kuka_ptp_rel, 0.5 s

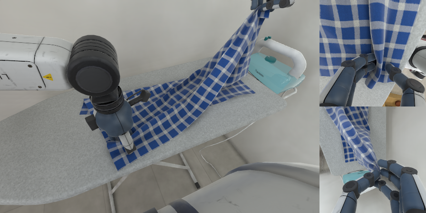R joints 150 77 84 102 -82 -104 26, 524 -464 1145, 37 0 -93, 93 0 37, 0, tips 0 6 141, 23 19 145, 0 23 147, -23 0 143. L joints 122 14 79 115 101 78 -70, 441 -15 900, 1 0 -100, -98 -21 -1, 20, tips 0 36 145, 23 -2 146, 0 -2 146, -23 -25 147. Torso joints 128. Camera 215 -30 1263, 61 -26 -75, -38 -92 0

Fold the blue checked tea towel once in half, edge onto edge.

L: GRIP(0.1)
L: SET_thumb({thumb_x 0.0, thumb_y -14.0, thumb_z -3.8})
L: SET_index({index_x 0.0, index_y 9.0, index_z -2.7})
L: SET_middle({middle_x 0.0, middle_y 8.0, middle_z -3.0})
L: SET_ring({ring_x 0.0, ring_y 10.7, ring_z -1.8})
